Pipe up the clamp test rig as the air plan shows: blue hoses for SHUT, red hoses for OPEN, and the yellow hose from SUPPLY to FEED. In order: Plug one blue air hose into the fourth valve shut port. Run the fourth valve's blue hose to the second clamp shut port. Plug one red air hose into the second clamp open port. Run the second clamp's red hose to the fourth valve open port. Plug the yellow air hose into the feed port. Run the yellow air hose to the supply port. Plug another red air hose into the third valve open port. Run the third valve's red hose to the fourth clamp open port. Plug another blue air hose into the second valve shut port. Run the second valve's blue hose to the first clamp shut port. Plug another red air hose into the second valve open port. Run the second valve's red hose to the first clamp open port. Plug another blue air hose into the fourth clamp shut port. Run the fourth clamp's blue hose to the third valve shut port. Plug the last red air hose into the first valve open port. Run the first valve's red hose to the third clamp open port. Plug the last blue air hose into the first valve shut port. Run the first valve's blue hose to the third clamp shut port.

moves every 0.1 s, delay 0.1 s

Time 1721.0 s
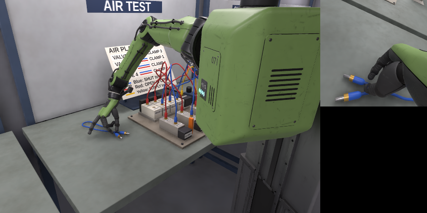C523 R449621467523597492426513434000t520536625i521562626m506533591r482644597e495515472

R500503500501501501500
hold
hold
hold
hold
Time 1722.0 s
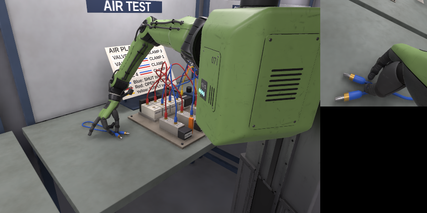C523 R449622467522597494425513435000t520536625i521562626m506533591r482644597e495516472

hold
hold
Rt500506498i499494499
Ri499490498
hold
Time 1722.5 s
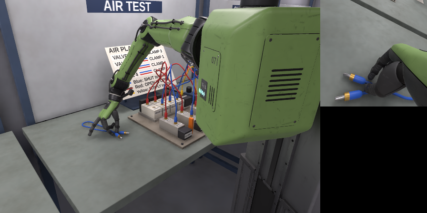C523 R449623467521598495425513435000t520537625i521561626m506533591r482644597e495516472

hold
hold
hold
hold
hold
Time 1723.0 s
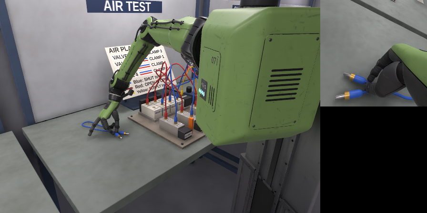C523 R449623467521598495425513435000t520538624i521556625m506533591r482644597e495516472

hold
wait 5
R499498499
R499497498499500499500
R498495498498499499500
R497494497498499499500
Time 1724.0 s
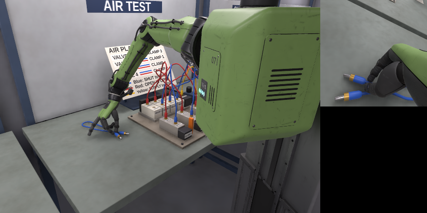C523 R449622467522597494425513435000t520538624i521556625m506533591r482644597e495515472

R496494497498499499500
R496494497
R497495497498500499500
R498496498
R498497498
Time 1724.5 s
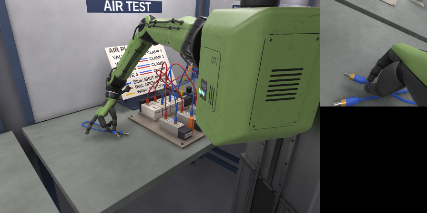C523 R447619465524597491426512434000t520538624i521556625m506533591r482644597e493514471

R499497498499499500500
hold
R500499500500500500500
R500500500
hold
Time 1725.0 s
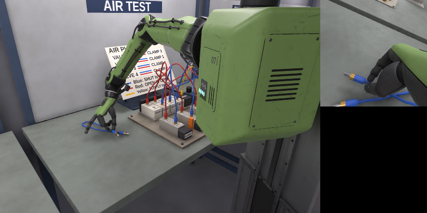C523 R446618465524597490426512433000t520538624i521556625m506533591r482644597e493514471

hold
R500500500500501500500
R500499500499502500500
R501499499498504500500
R501499499497505500500
R502500498497506499500
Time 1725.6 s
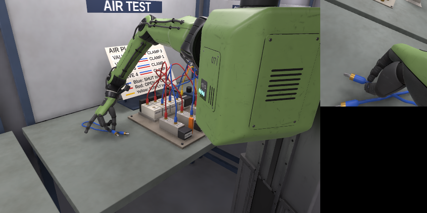C523 R447618465524596488424511436000t520538624i521556625m506533591r482644597e494515472

R502499498497506499500
R501499498496507500500
R501499497495508500500
R502500496495508499500
R502500496495507499500
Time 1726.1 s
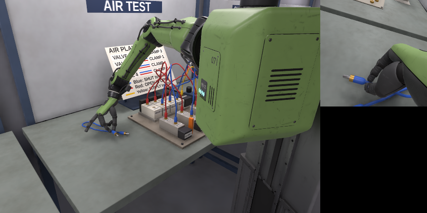C523 R447618463523595478417507445000t520538624i521556625m506533591r482644597e499517474

R501500497495507499500
R501500497495508499500
R501500496495508499500
R501500496495507499500
R501501496495507500500
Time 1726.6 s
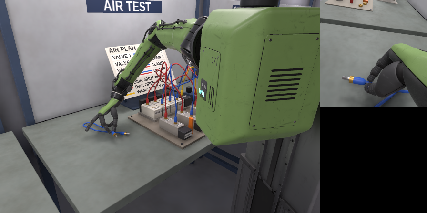C523 R448618461521592466410504457000t520538624i521556625m506533591r482644597e504519475

R500501496495508500500
R500501495495508499500
R501501495495507499500
R500500495495507499500
R500500495495507499500
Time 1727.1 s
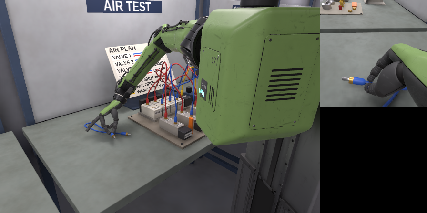C523 R448618458516588455405502470000t520538624i521556625m506533591r482644597e509523477

R500501495495507499500
R500501496495506500500
R499500496496505500500
R499500496497505499500
R500501496497504499500
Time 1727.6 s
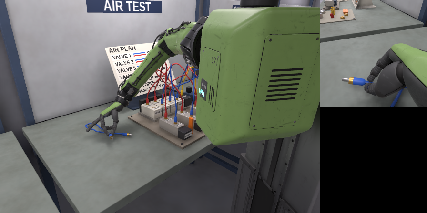C523 R447618455512583445402501481000t520538624i521556625m506533591r482644597e513526477

R500501497497503500500
R500500498498502500500
R500500499499502500500
hold
hold
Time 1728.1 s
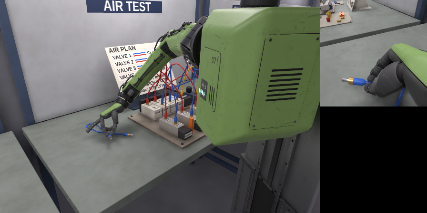C523 R447618454509580441401502487000t520538624i521556625m506533591r482644597e515528478

hold
hold
Rr502488511
Rr503487512
Rr503486512
Rr501485510
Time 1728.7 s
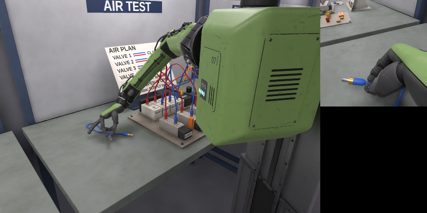C523 R447618454509580441401502487000t520538624i521556625m506533591r484635606e515528478

Rr499484509
Rr499484508
Rr500483506
Rr501483505
Rr501483504
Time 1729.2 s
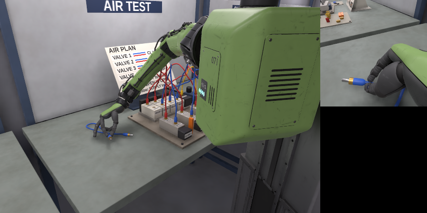C523 R447618454509580441401502487000t520538624i521556625m506533591r485611620e515528478

Rr501483503
Rr502483501
Rr502484500
Rr501498498
Rr500486498
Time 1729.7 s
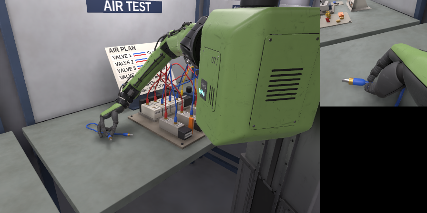C523 R447618454509580441401502487000t520538624i521556625m506533591r487584624e515528478

Rr499486499
Rr499488500
Rr500489500
Rr501490499
hold
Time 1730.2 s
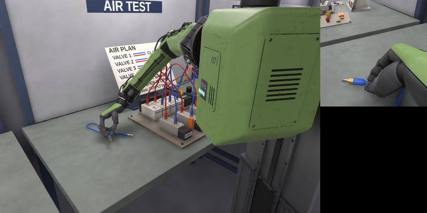C523 R447618454509580441401502487000t520538624i521556625m506533591r486568623e515528478

hold
hold
hold
hold
Rr501485493
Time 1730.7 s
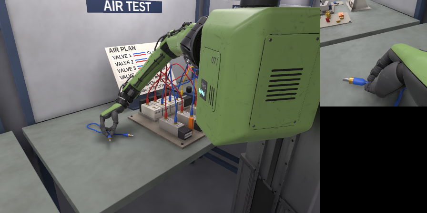C523 R447618454509580441401502487000t520538624i521556625m506533591r487560622e515528478

hold
Rr502486492
Rr502492494
Rr501494494
Ri500496499r500495495
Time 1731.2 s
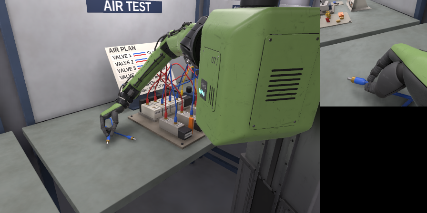C523 R447618454509580441401502487000t520538624i521556625m506533591r489545614e515528478

hold
hold
hold
hold
hold
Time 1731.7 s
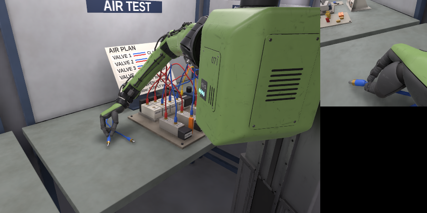C523 R447618454509580441401502487000t520538624i521555625m506533591r489541609e515528478

Rt499498500i500503500
hold
hold
hold
hold
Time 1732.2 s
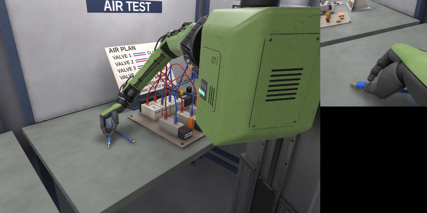C523 R447618454509580441401502487000t519537624i521558625m506533591r489540609e515528478

hold
hold
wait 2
Rt500497500i500501500
hold
hold
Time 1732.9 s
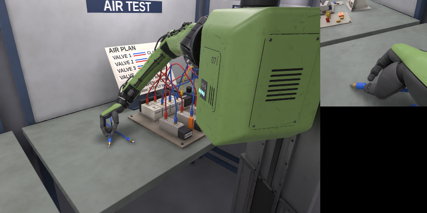C523 R447618454509580441401502487000t519535624i521559625m506533591r489540609e515528478

hold
hold
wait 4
R500500500501499500500
R500500500502498500500
R500500500503497500500
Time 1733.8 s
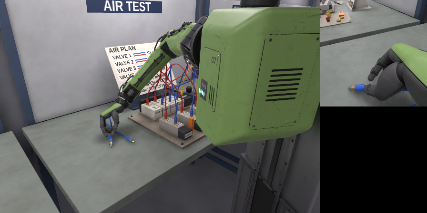C523 R447619454509581442401502486000t519534624i521559625m506533591r489540609e514528478

R500500500504496500500
R501501500505495500500
R501501499505494500500
R500501499505495500500
R500501500505495500500
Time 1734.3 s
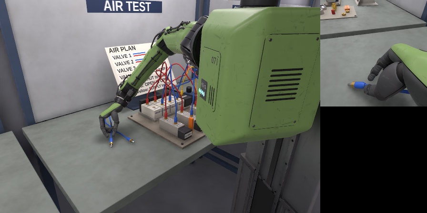C523 R448619454514585450403503478000t519534624i521559625m506533591r489540609e511525477

R501501500504496500500
R500500500503497500500
R500500500502497500500
R500500499502498500500
R500500499
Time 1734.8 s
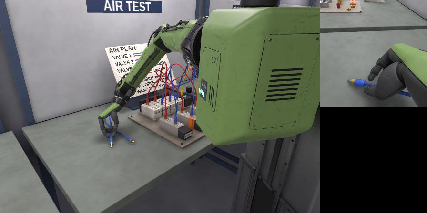C523 R448620455517588456404504472000t519534624i521559625m506533591r489540609e508522477

hold
hold
hold
Rt501509499i500493499
hold
Ri500494499
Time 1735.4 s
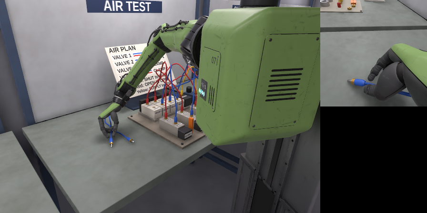C523 R448620455517588457404505471000t519535624i521558625m506533591r489540609e508522476

hold
hold
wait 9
Rt501507498i500493497
hold
hold
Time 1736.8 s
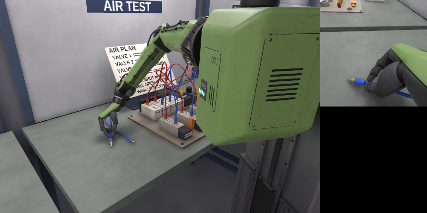C523 R448620455517588457404505471000t520538624i522556625m506533592r489540609e508522476

hold
hold
hold
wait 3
R500497500
R500492500e499491500
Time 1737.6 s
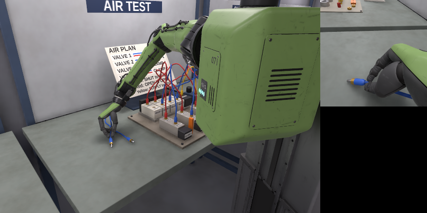C523 R448620455517588457404505471000t520538624i522556625m506534592r489540609e508522476

R501484500e499484500
R501477499e499478500
R501472499e498476499
R501471500e497476499
R501473500501500500500e498477499
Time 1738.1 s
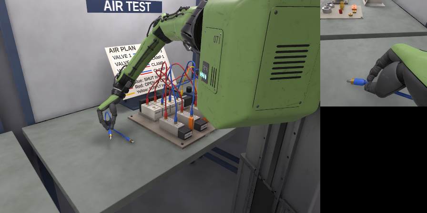C523 R448609455518588456405505471000t520538624i522556625m506534592r489540609e507513476

R501476499e499478500
R502478499e500479500
R502482499e502480500
R502490499
hold
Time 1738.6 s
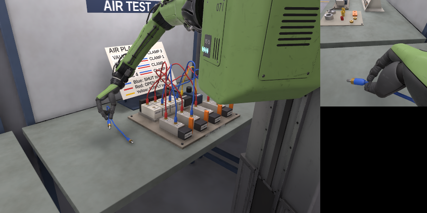C523 R448598455518588457404505471000t520538624i522556625m506534592r489540609e507501476

hold
hold
hold
hold
hold
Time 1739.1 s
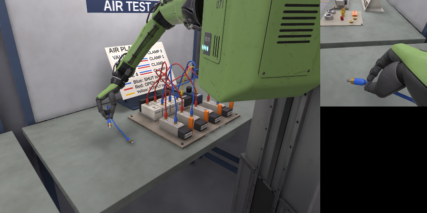C523 R448598455518588457404505471000t520538624i522556625m506534592r489540609e507500476

hold
hold
R499497500
R500491500e500491500
R500483500e500484500
R501476500e499479500
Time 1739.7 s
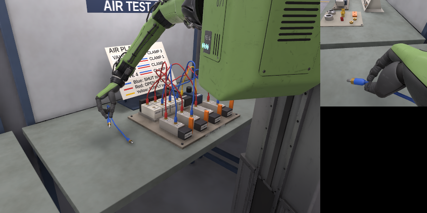C523 R448596455518588457404505471000t520538624i522556625m506534592r489540609e507498476

R501472499e498477500
R501472499e498477500
R501475500e499478500
R502476499e500478500
R502476499e500478500
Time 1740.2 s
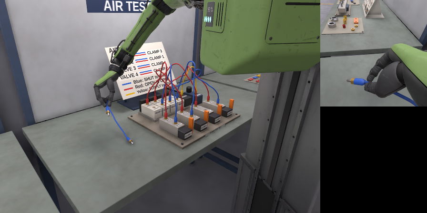C523 R448583455518588456405505470000t520538624i522556625m506534592r489540609e507486476

R502478499e501479500
R502483499e502481500
hold
R500498500
hold
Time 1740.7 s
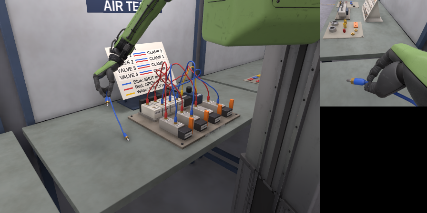C523 R448573454518589457404505471000t520538624i522556625m506534592r489540609e507476476

hold
hold
hold
R500501500501501500500
R500503501502502500500
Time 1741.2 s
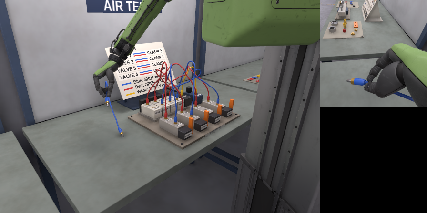C523 R448574455518588457404505471000t520538624i522556625m506534592r489540609e507476476

R500505502503502501500
R500506503504502501500
R500508503505503501500
R501509504506504501500
R501511505507505501500
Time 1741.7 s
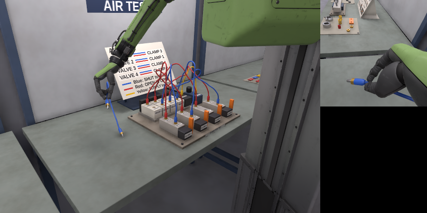C523 R448577456515591462403505475000t520538624i522556625m506534592r489540609e508476477

R501512506508505501500
R502512507509506501500
R503513508510507501500
R504513510511507500500
R506512510511507500500
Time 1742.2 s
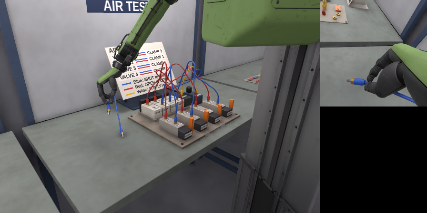C523 R449584460510596475401507487000t520538624i522556625m506534592r489541609e510478477

R507511510511506500500
R507510510512506500500
R508508511512507500500
R509507511511507500500
R511506511511506500500
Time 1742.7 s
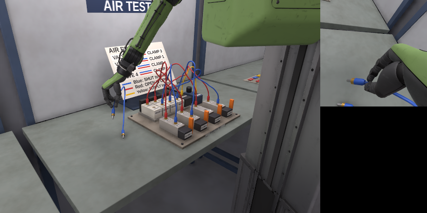C523 R452590467508600495400508501000t520538624i522556625m506534592r489541609e512479477

R512505511512506499500
R512503512512506499500
R512501511512506499500
R513500510511506499500
R515500511511506499500
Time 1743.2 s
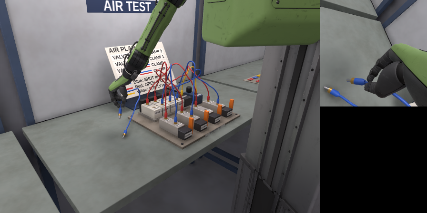C523 R458592474509598516401507515000t520538624i522556625m506534592r489541609e515481478

R516498511512506498500
R516496510512506498500
R516496509511506498500
R516495509510505498500
R516494508510505498500
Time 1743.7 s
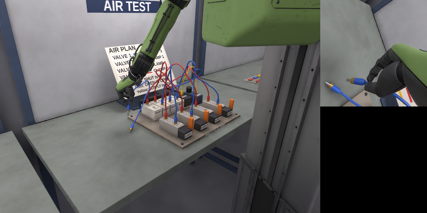C523 R467591481515593535404505527000t520538624i522556625m506534592r489541609e519483478

R516494507510505498500
R515494506509504498500
R514494505508504498500
R513494505507504498500
R512494504506503498500
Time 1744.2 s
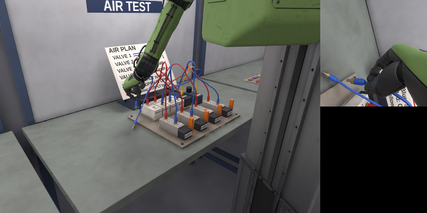C523 R475587485522585548407503536000t520538624i522556625m506534592r489541609e521484478

R510494503506502498500
R509495502505503499500
R508495502504503499500
R508496502504502499500
R506496502504501499500
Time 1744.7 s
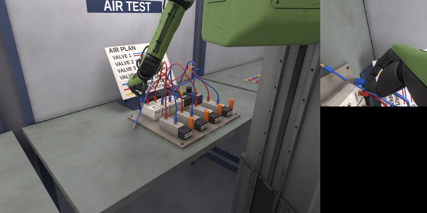C523 R480584488526579555409501541000t520538624i522556625m506534592r489541609e522484478

R504497501503501499500
R503497500502501499500
R503498500502501499500
hold
hold
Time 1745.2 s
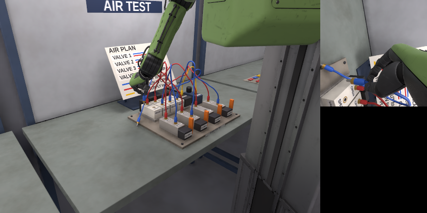C523 R483583488529576559410501543000t520538624i522556625m506534592r489541609e523484478

hold
hold
R501500501
R503501503
R503501505500501500500
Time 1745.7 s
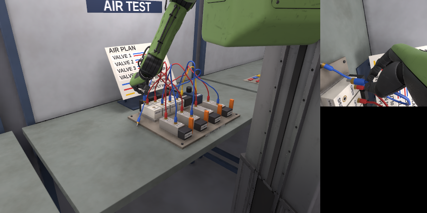C523 R483583489529576559410501544000t520538624i522556625m506534592r489541609e523484478

R503502506501501499500
R504503507501501499500
R506503508501501499500
R506503509501501499500
R506503509501502499500
